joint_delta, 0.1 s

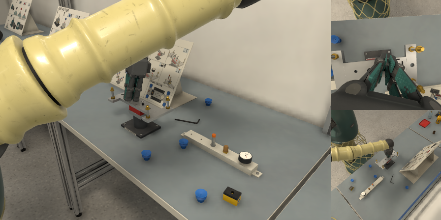R joints 116 35 54 109 -61 -63 -84, 667 -85 131, -16 13 -98, 61 79 0, 8. Torso joints 643. Camera -61 -647 576, 76 44 -48, 50 -87 -1

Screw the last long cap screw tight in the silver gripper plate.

R530497461519499575739492
